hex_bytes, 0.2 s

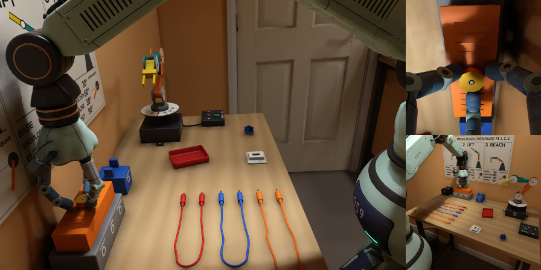R -237 329 454, 0 100 0, -85 0 53, 30, tips 0 -23 146, 21 12 146, -20 11 147. Base. Camera 433, -3 43 90, 100 6 0

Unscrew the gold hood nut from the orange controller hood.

800800800800800800D6F8007F38017EE7F78018187F9801800800800
